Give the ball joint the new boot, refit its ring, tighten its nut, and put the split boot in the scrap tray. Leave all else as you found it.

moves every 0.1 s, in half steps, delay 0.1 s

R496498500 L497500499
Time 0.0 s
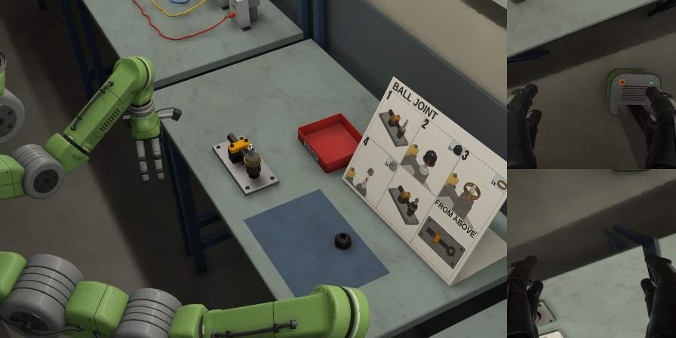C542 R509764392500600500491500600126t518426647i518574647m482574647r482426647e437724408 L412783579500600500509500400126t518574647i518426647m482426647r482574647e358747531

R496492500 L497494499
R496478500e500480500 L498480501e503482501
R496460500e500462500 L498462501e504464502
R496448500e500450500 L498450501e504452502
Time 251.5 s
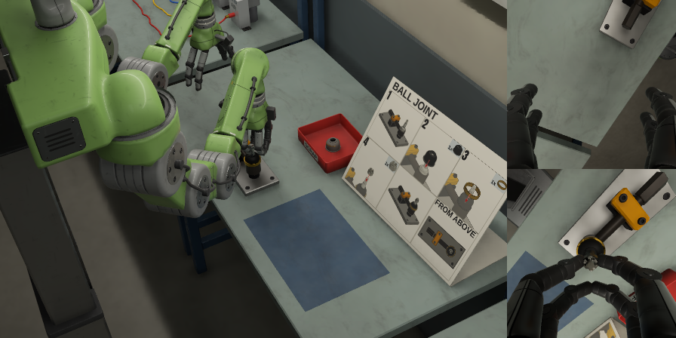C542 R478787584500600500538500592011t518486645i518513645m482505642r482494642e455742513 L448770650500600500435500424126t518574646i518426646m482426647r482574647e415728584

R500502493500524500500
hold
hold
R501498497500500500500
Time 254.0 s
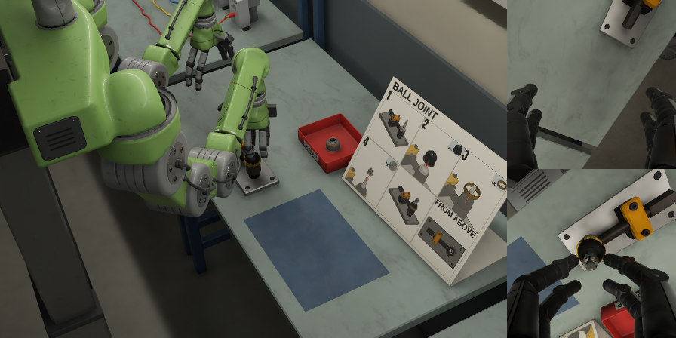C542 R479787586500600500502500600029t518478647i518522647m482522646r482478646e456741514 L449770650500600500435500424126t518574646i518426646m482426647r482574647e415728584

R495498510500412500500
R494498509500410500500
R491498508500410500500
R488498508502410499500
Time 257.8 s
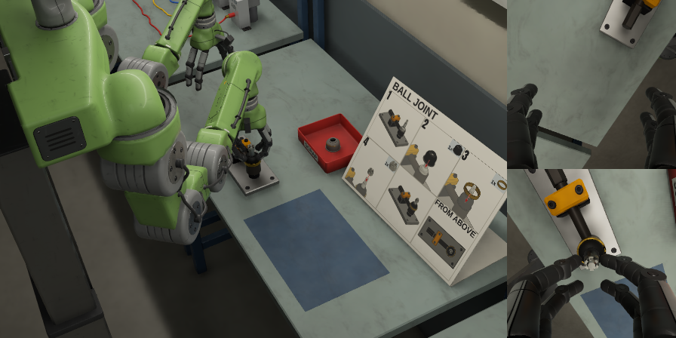C542 R474787582500600500600500503020t518482646i518517645m482518645r482482646e452731508 L449770650500600500435500424126t518574646i518426646m482426647r482574647e415728584

Rt500502501i500498501m500498501r500502501
Rt500496502i500504502m500501503r500500503
Rm500503504r500498504
Rm500498501r500503501
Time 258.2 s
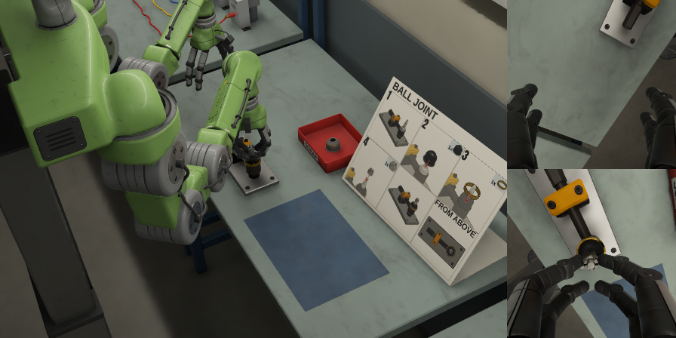C542 R474787582500600500600500503016t518483646i518516646m482513645r482487646e452731508 L449770650500600500435500424126t518574646i518426646m482426647r482574647e415728584

Rm500495500r500505500
Rt500499500m500495500r500506500
Rm500495500r500506500
Rm500495500
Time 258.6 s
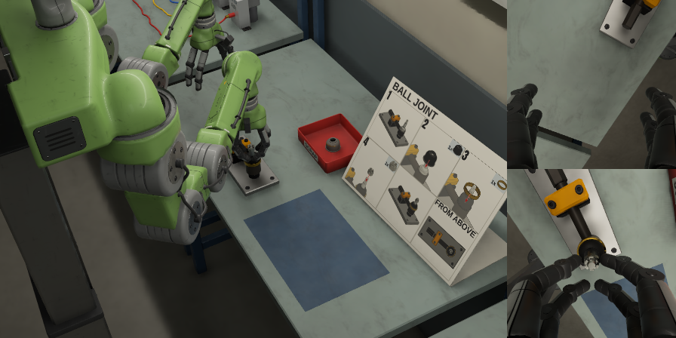C542 R474787582500600500600500503021t518481647i518518647m482510647r482491647e452731508 L449770650500600500435500424126t518574646i518426646m482426647r482574647e415728584

Rt500503499i500495499m500496498r500505498
Rt500514495i500480492m500482490r500519489
Rt500503500i500496500m500496500r500502499
Rt500498501m500499500
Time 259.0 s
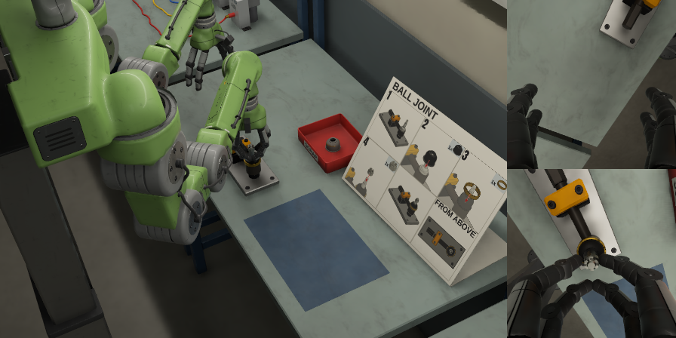C542 R474787582500600500600500503014t518485645i518515646m482507646r482495646e452731508 L449770650500600500435500424126t518574646i518426646m482426647r482574647e415728584

Rt500508497i500486494m500485492r500515492
Rt500519491i500471485m500472482r500530482
Rt500524487i500464478m500465475r500536474
Rt500522488m500466476
Rt500523488r500536475
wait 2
R498498497500516500500
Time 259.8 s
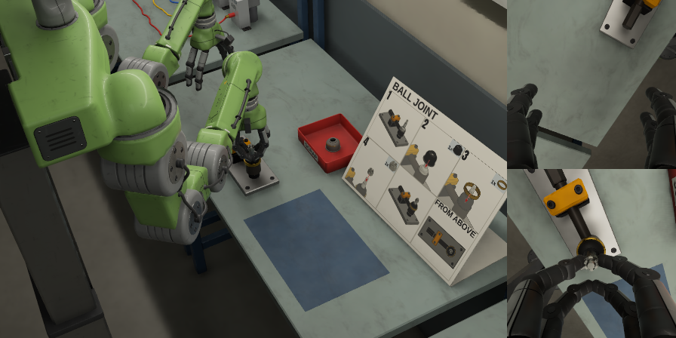C542 R474787582500600500600500503010t518487645i518513646m482505645r482496646e452731508 L449770650500600500435500424126t518574646i518426646m482426647r482574647e415728584

R493498497500532500500
R493498497500540500500
R492496498500540500500
R492496498502540499500
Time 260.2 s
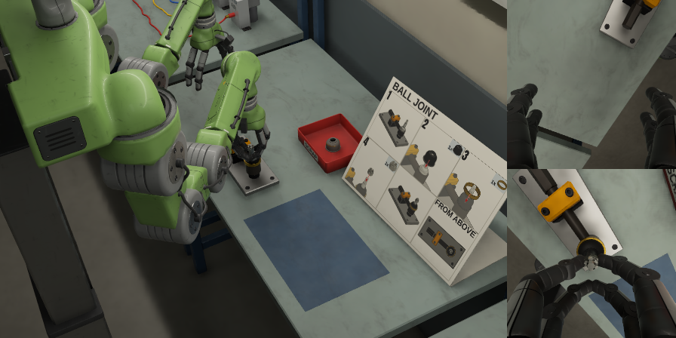C542 R473787582500600500599500484010t518487645i518513646m482505645r482496646e452732508 L449770650500600500435500424126t518574646i518426646m482426647r482574647e415728584

R493498500503540501500
R493496500501538502500
R493496500500538500500
R493498500500540500500
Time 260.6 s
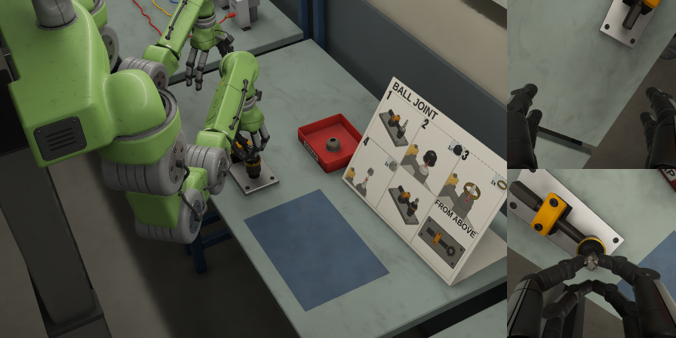C542 R472787582500600500588500453010t518487645i518513646m482505645r482496646e451734508 L449770650500600500435500424126t518574646i518426646m482426647r482574647e415728584

R493498500500540500500
R494498502500540500500
R496498500502538499500
R496500500502538499500
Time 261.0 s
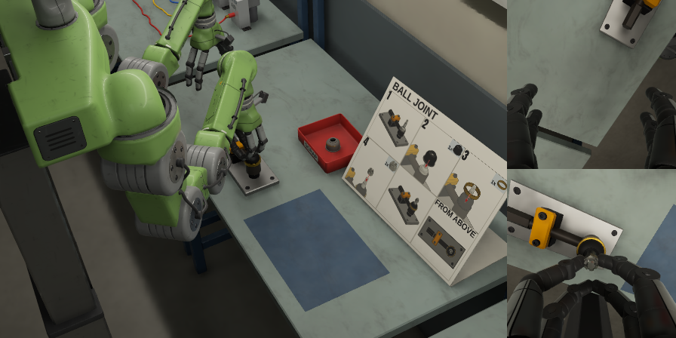C542 R470787583500600500571500429010t518487645i518513646m482505645r482496646e451735509 L449770650500600500435500424126t518574646i518426646m482426647r482574647e415728584

R496500500500540500500
R497500502500540500500
R497500502500540500500
R497498502500540500500
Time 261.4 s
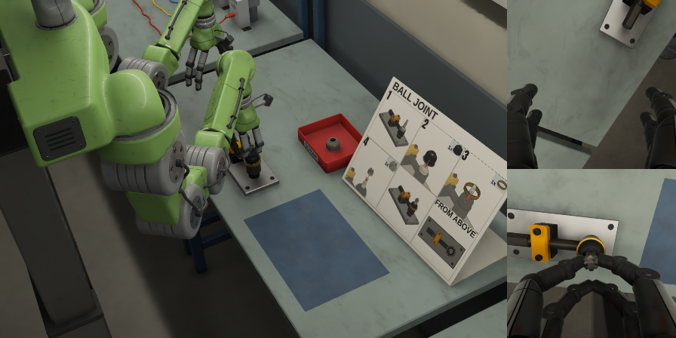C542 R470787584500600500548500412010t518487645i518513646m482505645r482496646e451735510 L448770650500600500435500424126t518574646i518426646m482426647r482574647e415728584

R497500502500538500500
R498500504500538500500
R498498504500540500500
R498498504502540499500
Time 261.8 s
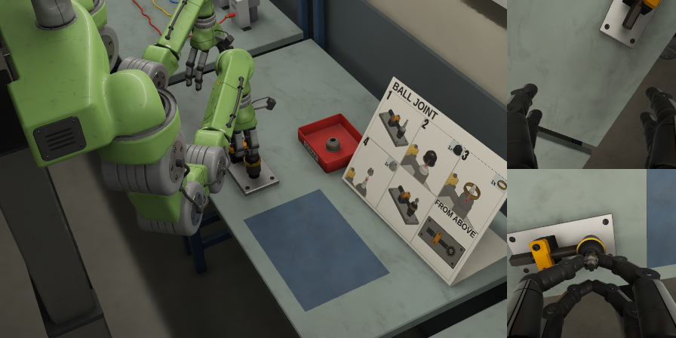C542 R469787585500600499525499403010t518487645i518513646m482505645r482496646e451735511 L449770650500600500435500424126t518574646i518426646m482426647r482574647e415728584

R500500504502540499500
R500500504500538500500
R499500503500538500500
R500500504500540500500
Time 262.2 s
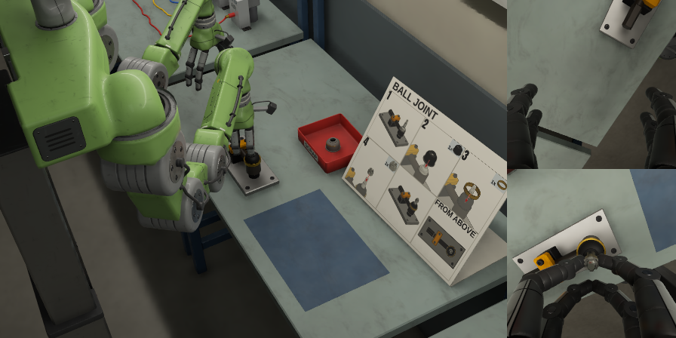C542 R469787587500600500496500400010t518487645i518513646m482505645r482496646e451736512 L448770650500600500435500424126t518574646i518426646m482426647r482574647e415728584

R500500504501540502500
R499500503501540502500
R499500503502538499500
R500500504500538500500
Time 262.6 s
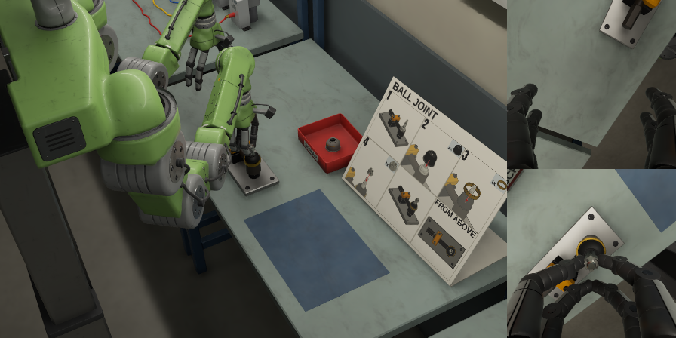C542 R469787588500600500463500407010t518487645i518513646m482505645r482496646e451736514 L449770650500600500435500424126t518574646i518426646m482426647r482574647e415728584

R500500504500538500500
R502500503500540500500
R501498502502540499500
R502500503500540500500
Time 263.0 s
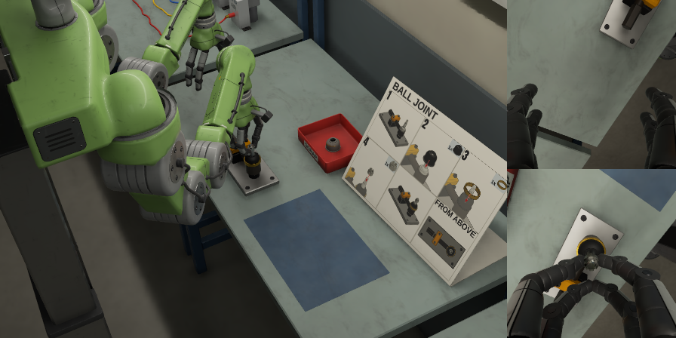C542 R470787589500600499441500419010t518487645i518513646m482505645r482496646e452736515 L449770650500600500435500424126t518574646i518426646m482426647r482574647e415728584

R502500503500538500500
R504500502500538500500
R504500502502540499500
R503500501502540499500
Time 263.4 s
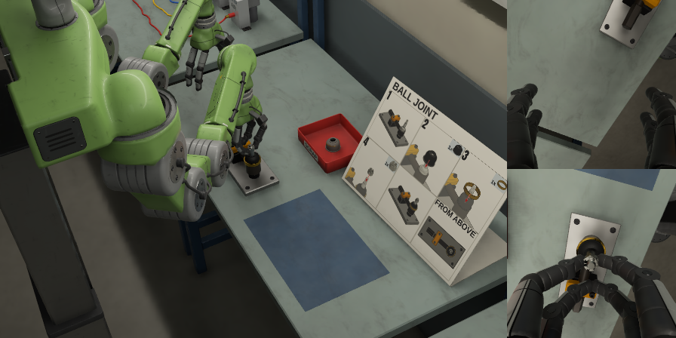C542 R471787590500600499421500439010t518487645i518513646m482505645r482496646e452736516 L449770650500600500435500424126t518574646i518426646m482426647r482574647e415728584

R504500500501540502500
R504500500501538502500
R504500500500538500500
R504500500500540500500
